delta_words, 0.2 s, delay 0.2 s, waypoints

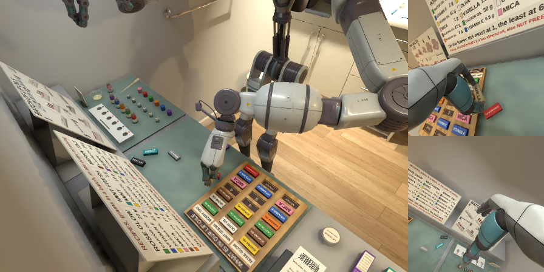R -277 235 711, 0 100 0, -71 0 -70, 119, tips 21 -13 152, 30 130 154, 6 130 155. L -4 693 498, -3 100 1, 28 0 96, 33, tips 21 -21 153, 22 -94 155, 9 -56 78. Camera 782, -3 71 70, 100 4 0

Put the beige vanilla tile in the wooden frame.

R down 1 tipaway 0 L right 110 near 40 ccw 44 tipright 1 close 16t501485498i501515498m500500500
